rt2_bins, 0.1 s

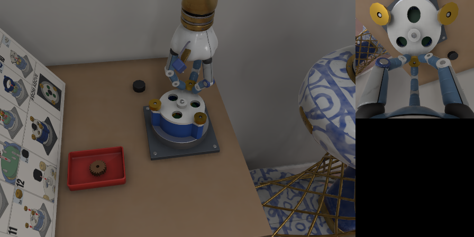R 437 -95 96, 0 0 -100, 52 -86 0, 19, tips 0 -18 146, 15 8 146, -16 8 146. Base. Camera 568 404 565, -14 -64 -75, -99 16 5

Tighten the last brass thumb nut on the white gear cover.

0 128 128 128 128 127 105 247 128 128 128 128 128 128 128 128 128 128 128 128
